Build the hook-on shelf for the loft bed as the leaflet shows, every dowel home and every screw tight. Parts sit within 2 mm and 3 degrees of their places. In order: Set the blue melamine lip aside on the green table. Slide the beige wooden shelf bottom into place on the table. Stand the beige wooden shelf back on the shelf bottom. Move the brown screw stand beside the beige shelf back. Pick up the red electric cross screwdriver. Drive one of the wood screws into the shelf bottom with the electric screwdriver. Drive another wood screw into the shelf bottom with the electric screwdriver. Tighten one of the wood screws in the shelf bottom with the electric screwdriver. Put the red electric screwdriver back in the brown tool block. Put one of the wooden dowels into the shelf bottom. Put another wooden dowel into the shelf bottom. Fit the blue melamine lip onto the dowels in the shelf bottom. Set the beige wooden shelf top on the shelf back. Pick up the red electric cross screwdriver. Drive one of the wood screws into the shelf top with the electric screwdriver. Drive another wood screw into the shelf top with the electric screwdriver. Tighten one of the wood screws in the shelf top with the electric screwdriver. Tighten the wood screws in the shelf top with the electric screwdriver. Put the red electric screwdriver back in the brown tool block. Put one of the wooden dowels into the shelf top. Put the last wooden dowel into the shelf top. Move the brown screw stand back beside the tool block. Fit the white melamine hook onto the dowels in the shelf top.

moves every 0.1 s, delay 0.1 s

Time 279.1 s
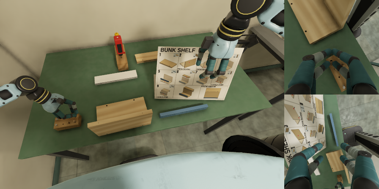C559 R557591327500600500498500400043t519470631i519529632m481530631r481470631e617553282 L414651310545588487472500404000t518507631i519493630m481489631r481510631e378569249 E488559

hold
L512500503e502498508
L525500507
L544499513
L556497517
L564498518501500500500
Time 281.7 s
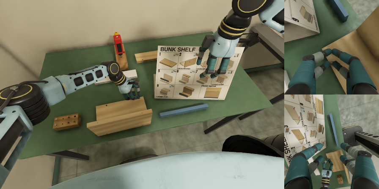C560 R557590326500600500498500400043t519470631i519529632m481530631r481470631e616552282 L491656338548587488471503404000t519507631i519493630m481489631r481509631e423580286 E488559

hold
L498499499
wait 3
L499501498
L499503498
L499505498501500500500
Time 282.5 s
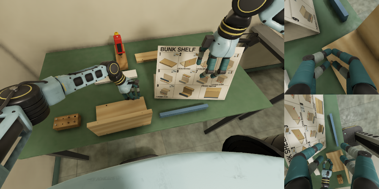C560 R557590326500600500498500400043t519470631i519529632m481530631r481470631e616552282 L490656338548587488471503404000t518507631i519493630m481489631r481509631e422580286 E488559

L499505498
L499505498
L499505498501500500500
L499505499
L499505499
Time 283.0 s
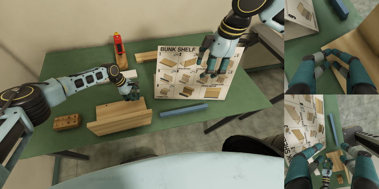C560 R557590326500600500498500400043t519470631i519529632m481530631r481470631e616552282 L490659337548587489471504404000t518507631i519493630m481489631r481509631e423581286 E488559

L499504499
hold
hold
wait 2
Lt500502500i500499500m500501500r500499500
Lt500506500i500495500m500498500r500503500
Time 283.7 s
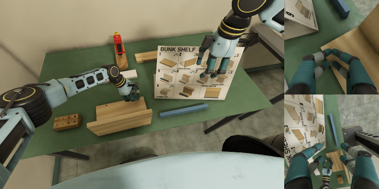C560 R557590326500600500498500400043t519470631i519529632m481530631r481470631e616552282 L490660337547587489471504404000t518507631i519493630m481489631r481509631e423582285 E488559

Lt500508500i500492500m500496500r500506500
Lr500506500
hold
hold
L500495498
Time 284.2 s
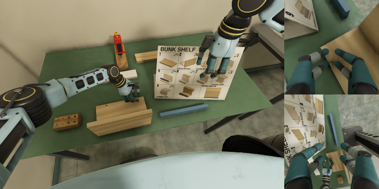C560 R557590326500600500498500400043t519470631i519529632m481530631r481470631e616552282 L490660337547587489471504404014t519515631i519485630m481485631r481515631e423582285 E488559

L500491498e499492503
L500488499
L499487499
hold
hold
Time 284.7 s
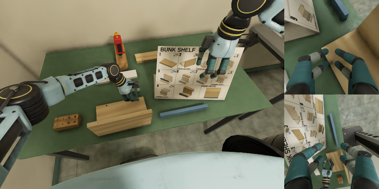C560 R557590326500600500498500400043t519470631i519529632m481530631r481470631e616553282 L490657337547587489471504404014t519515631i519485631m481484631r481516631e422580286 E488559

L499498499
Lt500496500i500504500m500504500r500495500
hold
Lm500504500
Lt500496500i500504500m500504500r500495500
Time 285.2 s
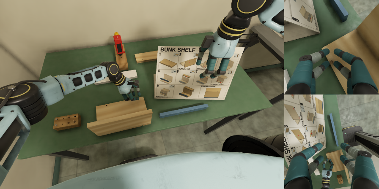C560 R557590326500600500498500400043t519470631i519529632m481530631r481470631e616553282 L490657337547587489471504404008t519512631i519488631m481487631r481512631e422579286 E488559

Lm500504500r500495500
Lt500496500i500504500m500504500r500495500
Lt500496500i500504500m500504500r500495500
Lt500496500m500504500
Lt500498500m500502500r500499500
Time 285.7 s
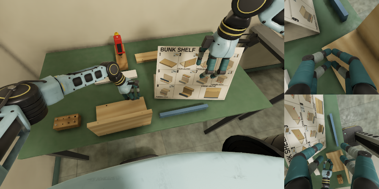C560 R557590326500600500498500400043t519470631i519529632m481530631r481470631e616553282 L490657337547587489471504404000t518507631i519492631m481492631r481506631e422579286 E488559

L500503498t500491496i500514494m500514493r500485493
L499506498t500479487i500531479m500532478r500468477
L499507498t500470477i500543460m500543460r500456458
L499506499t500468474i500544455m500545455r500455453
L499505499t500469475m500544455
L499506499i500544455
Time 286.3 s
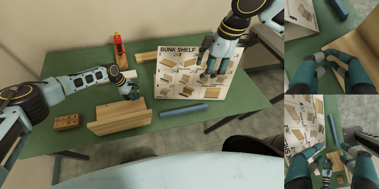C560 R557590326500600500498500400043t519470631i519529632m481530631r481470631e616553282 L490658337548587489471504404000t518503629i519495630m481495630r481504630e422580286 E488559

L499506499t500470476
L499507499
L499508499
L500508499
L500509499
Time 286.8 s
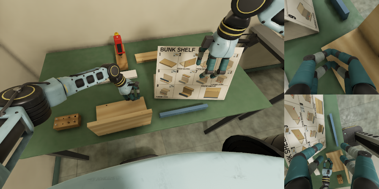C559 R557590327500600500498500400043t519470631i519529632m481530631r481470631e616553283 L490659338547587490471504404000t518503629i519495630m481495630r481504631e423581286 E488559

L500509498
L500510498
L500511498
L500511498
L500511498m500543456
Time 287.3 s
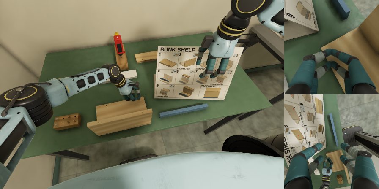C559 R557590327500600500498500400043t519470631i519529632m481530631r481470631e616553283 L491660338547588490471504404000t518503629i519495630m481495629r481504631e424582287 E488559

hold
hold
hold
L499508498
L499506498
L499504498
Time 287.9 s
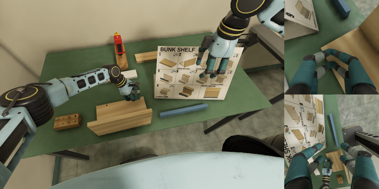C559 R557590327500600500498500400043t519470631i519529632m481530631r481470631e616553284 L491661339547588490471505404000t518503629i519495630m481496629r481504631e425582287 E488559

L498502499
L498500499
L497498499i500544456m500543457r500456454
L497495499t500477484i500537469m500536470r500463468
L498491499t500495497i500514491m500513492r500486491
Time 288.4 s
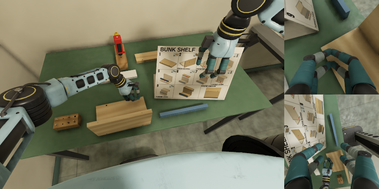C559 R557590327500600500498500400043t519470631i519529632m481530631r481470631e616553283 L490660338547588489471504404000t518503629i519495630m481495630r481504631e424582286 E488559

L499485499t500509502i500494500m500494501r500507500
L500481498t500509502i500492501m500492501r500509500
L500481498t500510501i500490501m500490501r500510500
L500485498r500508501
L500491499t500503500
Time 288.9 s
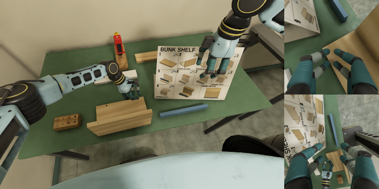C560 R557590326500600500498500400043t519470631i519529632m481530631r481470631e616553282 L490654338547587490471504404011t518514631i519487631m481487631r481513630e421579286 E488559

hold
L499498499r500501500
hold
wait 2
L490494495500499501500
L479488490500496501500e475488494
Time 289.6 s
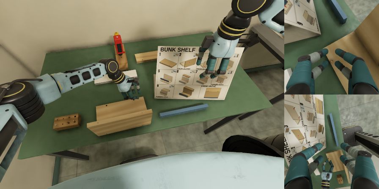C560 R557590326500600500498500400043t519470631i519529632m481530631r481470631e616553282 L490652337547587489471504404016t518516631i519484631m481484631r481516631e420578286 E488559

L464480484500493501500
L453476478499491501500
L446475475499490500500
L444477473498489500500e447480467
L443481472498489500500
